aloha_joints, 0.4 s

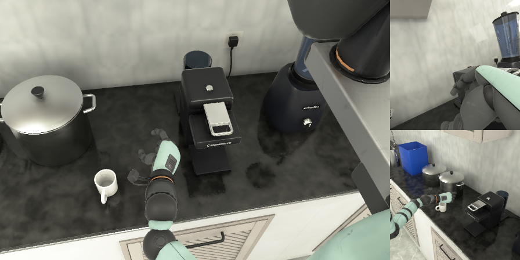R joints -32 4 95 42 -18 46, 571 151 244, 77 36 -53, 59 -72 36, 31, tips 15 14 124, 23 78 125, 5 44 74, -11 40 66, -27 38 59. Torso joints 480. Camera 27 184 1026, 58 -17 -80, -20 -98 7
[-0.552, 0.068, 1.653, 0.728, -0.322, 0.802, 0.33, 0.015, 0.014, 0.124, 0.023, 0.078, 0.125, 0.005, 0.044, 0.074, -0.011, 0.040, 0.066, -0.027, 0.038, 0.059, 0.480]

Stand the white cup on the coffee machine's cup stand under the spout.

[-0.810, 0.205, 1.443, 1.062, -0.428, 1.038, 0.33, 0.015, 0.014, 0.124, 0.023, 0.078, 0.125, 0.005, 0.044, 0.074, -0.011, 0.040, 0.065, -0.027, 0.037, 0.059, 0.480]
